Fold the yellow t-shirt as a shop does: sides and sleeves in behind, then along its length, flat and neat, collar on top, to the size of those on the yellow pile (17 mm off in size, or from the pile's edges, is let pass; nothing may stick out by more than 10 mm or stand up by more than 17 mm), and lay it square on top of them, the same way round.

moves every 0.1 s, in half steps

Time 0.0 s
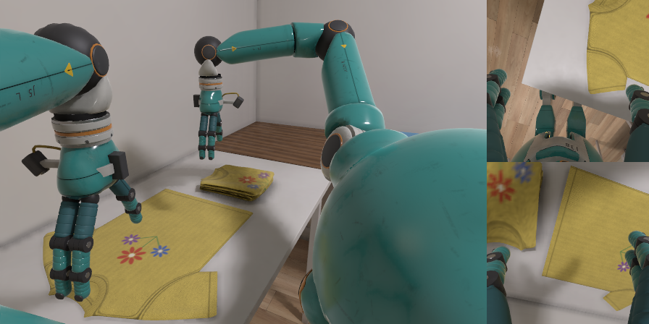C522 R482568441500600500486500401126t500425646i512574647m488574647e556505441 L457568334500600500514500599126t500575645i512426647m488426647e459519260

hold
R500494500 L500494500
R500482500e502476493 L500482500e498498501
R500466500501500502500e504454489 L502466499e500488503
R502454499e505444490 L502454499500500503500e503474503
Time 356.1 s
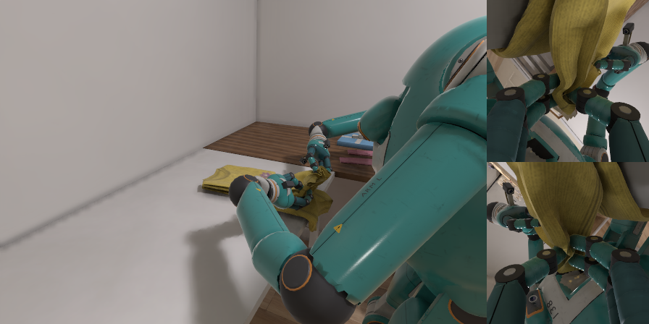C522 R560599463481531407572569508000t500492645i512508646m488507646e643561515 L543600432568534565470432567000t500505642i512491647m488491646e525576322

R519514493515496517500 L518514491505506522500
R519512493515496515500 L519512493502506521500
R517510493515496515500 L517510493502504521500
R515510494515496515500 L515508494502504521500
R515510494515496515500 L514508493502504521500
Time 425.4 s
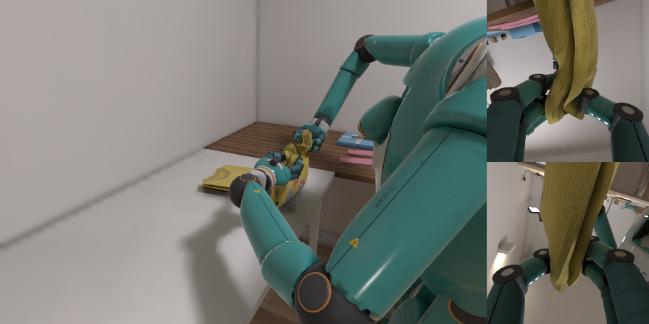C522 R549576465458502409587531461002t500487647i512506647m488506648e610510525 L533578438551502586419468549000t500507642i512489645m488490645e529578318

R466470518489508483500e508494503 L467468519492494480500m500513495
R465468520490508485500e511492503 L469468518493494481500
R465468520491508487500 L467470519494494485500
R466474518492508489500 L467476519494494485500i500514494m500513494
R467476519494506488500 L467476519494494488500
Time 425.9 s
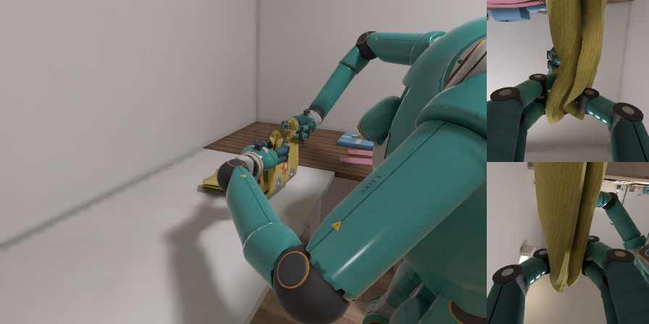C522 R538567471452500412587513452002t500487647i512506647m488506648e611507525 L523569444546499589412487546000t500507642i512489645m488490645e523574322

R467480519494506488500 L469480518494494488500t500485492
R471484517493508490500 L471484517494494488500
R473488517493508490500 L471488517494494489500
R472490515494508489500 L472490515494492489500
R471492513495508491500 L473492514494492489500
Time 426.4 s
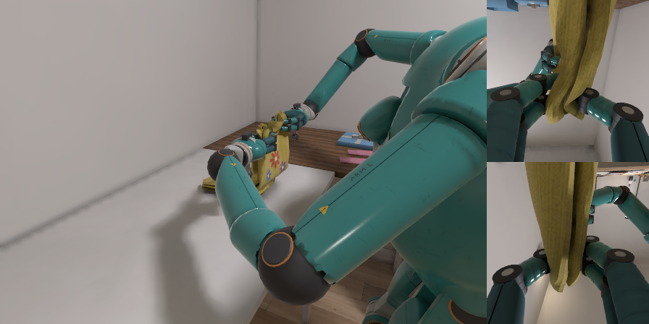C522 R530563476446500416584502446002t500487647i512506647m488506648e609505524 L515566449541500591409499541000t500507642i512489645m488490645e518570326

R473494514495508491500 L477496512495492491500
R478498514495506491500 L477496512496492493500
R483500511497504495500 L482498509497494495500
hold
L498500501
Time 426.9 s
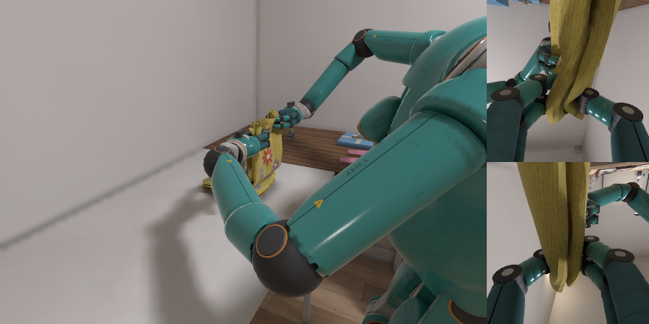C522 R526563478443500418582497443002t500487647i512506647m488506648e607505523 L511565451536501593407505536000t500507642i512489645m488490645e517568327

hold
hold
hold
hold
hold
hold
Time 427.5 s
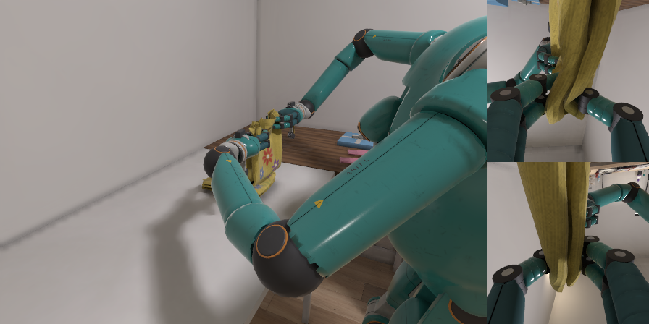C522 R526563478443500418582497443002t500487647i512506647m488506648e607505523 L511565451536501593407505536000t500507642i512489645m488490645e517568327

hold
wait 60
R499500503 L504500500
R497502504499498498500 L509500500
R497502506 L510500502500498500500
R495504507 L510500502499496498500
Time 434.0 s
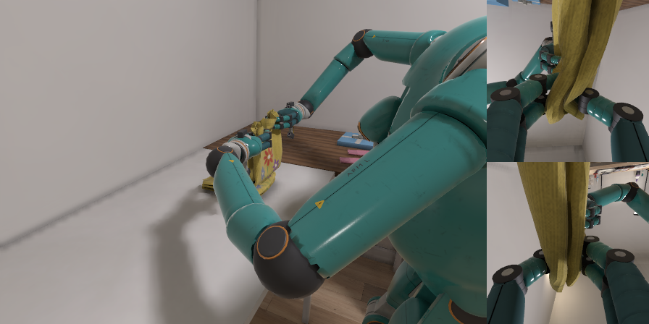C522 R525563479444500417583496444002t500487647i512506647m488506648e606506523 L512565452536501593407504536000t500507642i512489645m488490645e517569327

R496504509500498500500 L510502502499496498500
R497504506 L512502501499496498500
R497506506499500498500 L508504503
R496506505 L508506503499496498500
R496506505499502498500 L504506503
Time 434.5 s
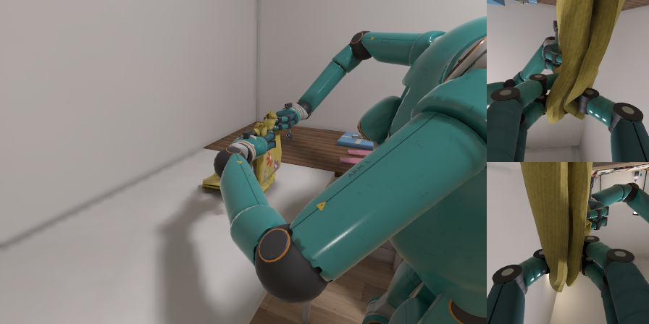C522 R525564481445500417583495445002t500487647i512506647m488506648e605507523 L515566452533501594406506533000t500507642i512489645m488490645e518569325

R497508504498502496500 L501508502498498496500
R496514505498504492500 L496512505497496495500
R491518505497506490500 L494516505496494493500
R488518506497508490500e504516503 L490518507495492491500
R486518507497510490500e509520504 L486518507494492489500
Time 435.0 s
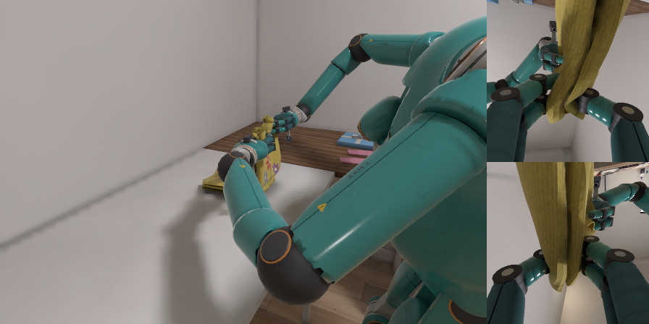C522 R522568482441502419580489442002t500487647i512506647m488506648e604510523 L513570453528502596405512528000t500507642i512489645m488490645e518570326

R483518511496512488500 L480518508494494489500
R479518511495514487500 L476518510493494490500
R473520509495516487500 L472520512490492489500
R473522509496516484500 L469520514489490488500
R475524508496516484500 L472522512489490488500
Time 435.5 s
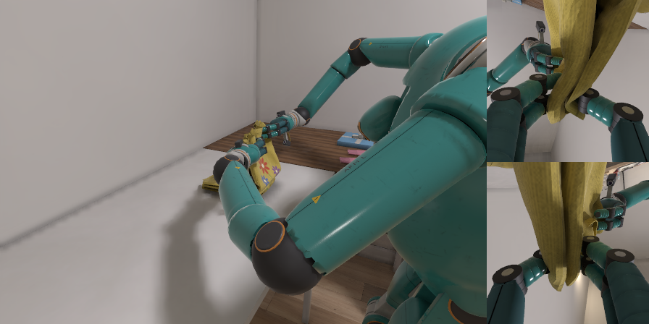C522 R517573485433506426571479433002t500487647i512506647m488505648e604512523 L507574456523506597405522521000t500507642i512489645m488490645e516568328

R477522508496518484500 L476522510489490488500
R480524508496518484500 L476522510487490489500
R480522508498518483500 L476522510487490489500
R481520507498516483500 L480520508487492489500
R485516506498512488500 L483516507490492489500
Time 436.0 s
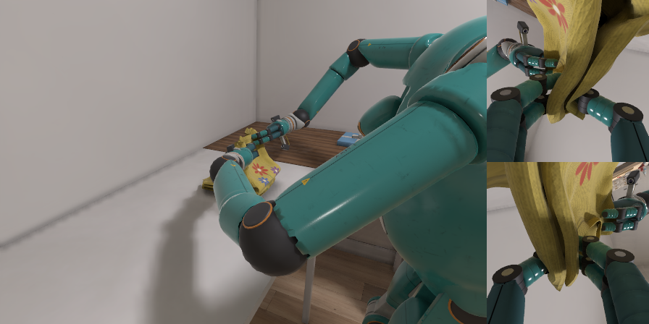C522 R510580488423516438554465424002t500486647i512505647m488505648e602513522 L500581459515516598407536508000t500507642i512489645m488490645e512563331

R493510504498508492500 L488508504
R498504501 L498504501497498499500
hold
hold
hold
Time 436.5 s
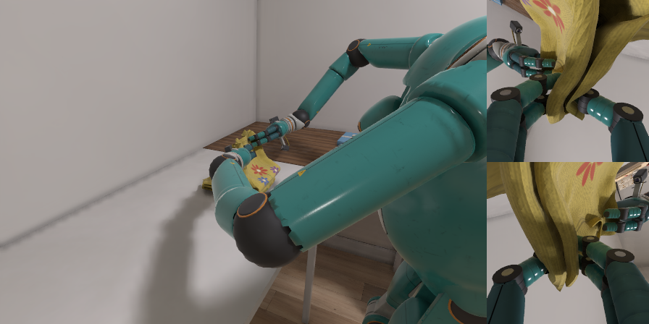C522 R509581488422518441551463422002t500486647i512505647m488505648e602513522 L499582460513518598408538505000t500507642i512489645m488490645e511561331

R496504502501502497500 L495504503499500498500
R491508505501506493500 L489506506495498496500
R487512505500508491500 L488510506493496495500
R485514506500508491500 L485514506490494494500
R483516507499510489500 L484516508490494494500
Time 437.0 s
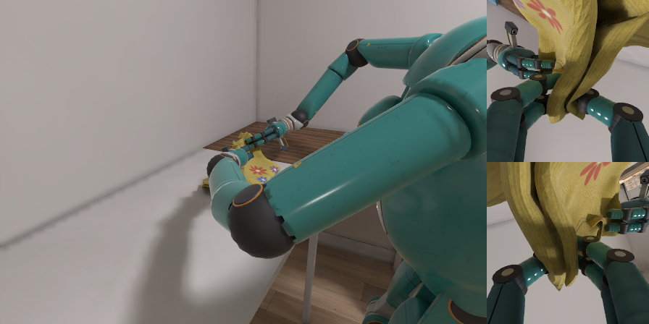C522 R506584489420522444545460420002t500486647i512505647m488505648e601513521 L497585461511522597409541501000t500507642i512489645m488490645e509558333

R483514507498510488500 L482514509490494494500
R480516506500512487500 L480518510489494492500
R480520508500512487500 L478518509488494490500
R479520507499510485500 L479518511487494489500
R478520509499510485500 L479518511486494490500
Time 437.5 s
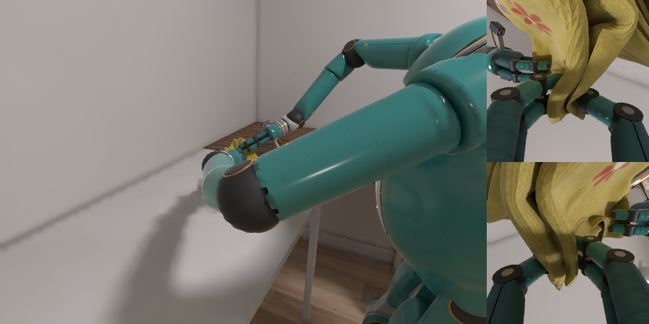C522 R501589491418532452531454417002t500486647i512505647m488505648e597513520 L491589464508531595413548492000t500507642i512489645m488490645e505552339

R480520508499512485500 L480518508486496491500
R481522507499512485500 L480518508486496491500
R480518508499510485500 L481520507486496490500
R480518508499508485500 L480518508486496490500
R481520507499508485500 L481518507486496491500
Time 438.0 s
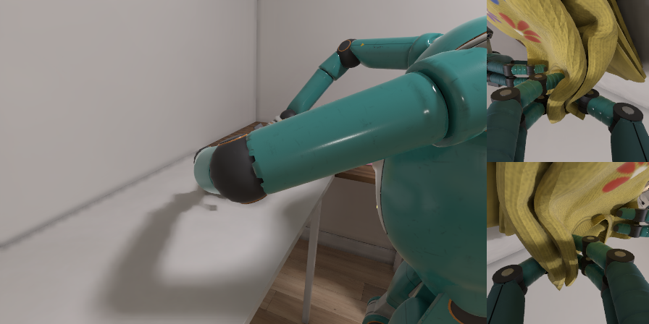C522 R496595494419542459517450415002t500486647i512505647m488505648e592513517 L486595466508543590418554482000t500507642i512489645m488490645e502545346

R483520507500508487500 L482518509486496491500
R485516506501506488500 L484516508488496490500
R488516506499506489500 L486514507489498492500
R489514506499506489500 L489514506490498494500
R490512503500504491500 L489510506493498495500
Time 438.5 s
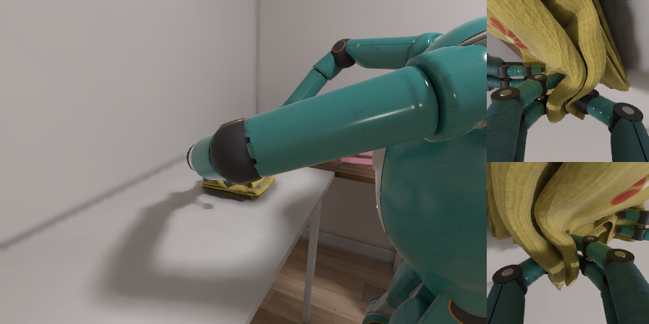C522 R492599495422551463506448415002t500486647i512505647m488505648e586513513 L482599468509551585423558474000t500507642i512489645m488490645e502542353

R493506504500502496500
L496502502497500499500
hold
hold
hold
hold
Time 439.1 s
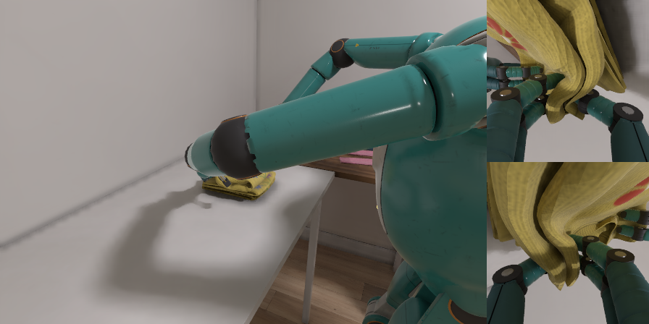C522 R491600496423552463505447415002t500486647i512505647m488505648e585513512 L481600469510553584423558472000t500507642i512489645m488490645e502541355

L500500500
R498502501
hold
R500502500
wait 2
R503500501499500498500 L502500499499500498500
R504500500 L505502497498500496500
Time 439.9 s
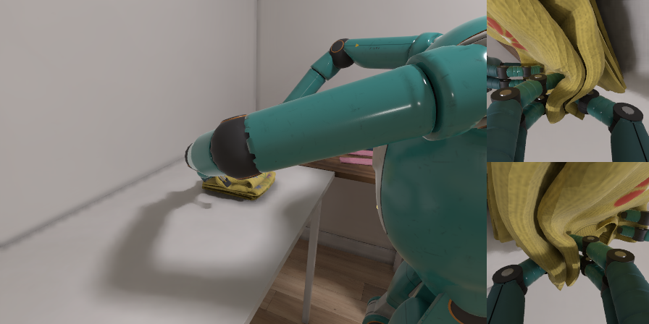C522 R492600496423553463505447415002t500486647i512505647m488505648e585513512 L481600469510553584424558472000t500507642i512489645m488490645e502541355

R507502496498500496500 L507502496498500496500
R510504497 L509502495499502494500
R510502497498500496500 L509500495498502492500
R510500497497500495500 L512502496496500493500
R512500496495500496500 L512500496496500493500
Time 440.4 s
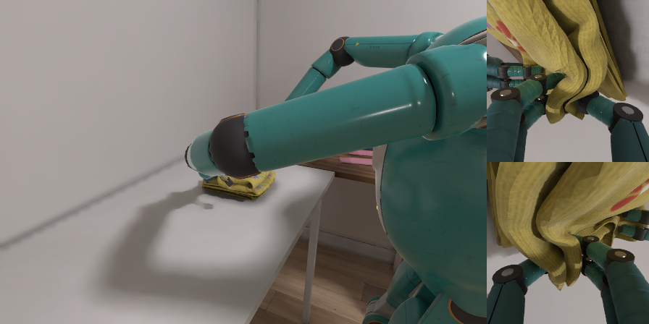C522 R494601495425554462503445416002t500486647i512505647m488505648e585511512 L483600467513554583427562471000t500507642i512489645m488490645e501541354

R512500496496500497500 L511500494496502493500
R512502496498500496500 L511500494496502493500
R509500495498498496500 L509500495497500495500
R509502495498498496500 L507500496497500495500
R507502496498500496500 L505500497
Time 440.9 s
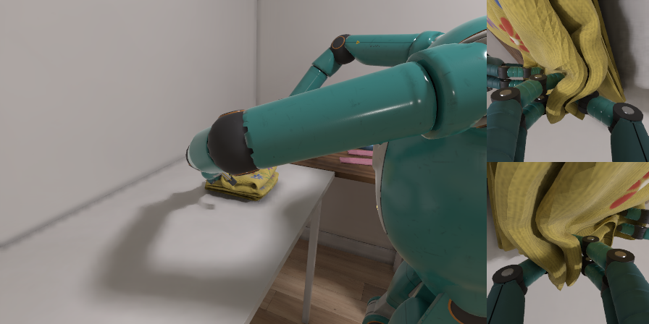C522 R496601494427555460502443418002t500486647i512505647m488505648e585510512 L486600466517556581430565470000t500507642i512489645m488490645e501539354

L504500498499502498500
hold
hold
hold
R502494499501498506500 L502496499505498502500
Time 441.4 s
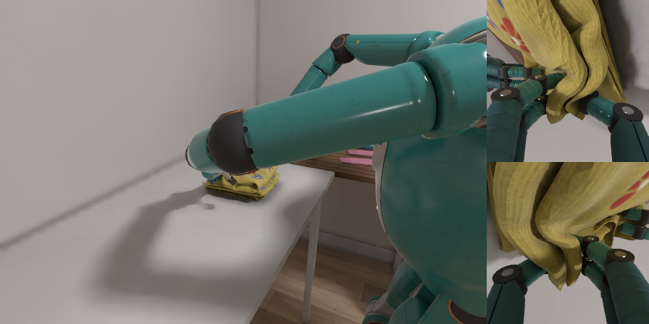C522 R497601493427556460501443418002t500486647i512505647m488505648e585509512 L487600466518556581430566470000t500507642i512489645m488490645e501539354

R504488500502496512500 L504492498511500508500
R506486499502496517500 L506486495514500513500
R508482498503494519500 L509482495515500515500
R514482497505492518500 L513480495515500517500
R518480495505492518500 L519482493517500516500
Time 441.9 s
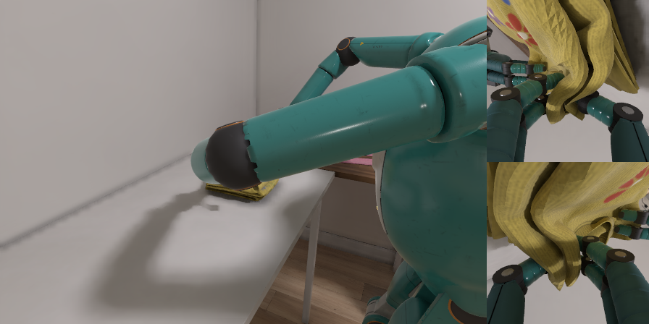C522 R499596493422545457515447417002t500486647i512505647m488505648e592512517 L489596465512546588422560479000t500507642i512489645m488490645e501542347

R521480493504492521500 L521482489518502518500
R522478491502490521500 L523480488518504518500
R522474491502488521500 L526476489520504517500
R523474492502486521500 L526474489523506518500
R525472492500484522500 L526472489522508516500
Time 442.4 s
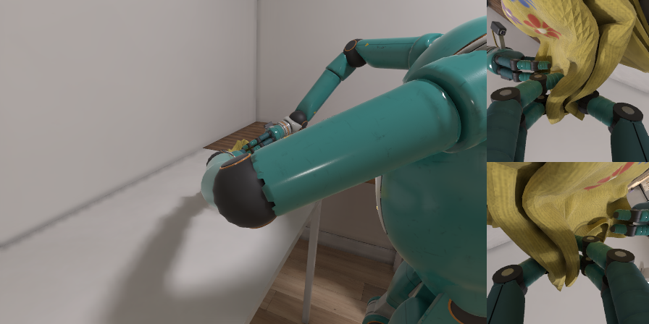C522 R505589490419530450534454418002t500486647i512506647m488505648e599513521 L496589462509531595413549493000t500507642i512489645m488491645e504550337

R527472491500484522500 L526472489520510517500
R527470491502482521500 L528470490520510517500
R528468492503482523500 L530470489519510515500
R528468492503482523500 L529470487519510515500
R529470491504482521500 L529470487516510514500
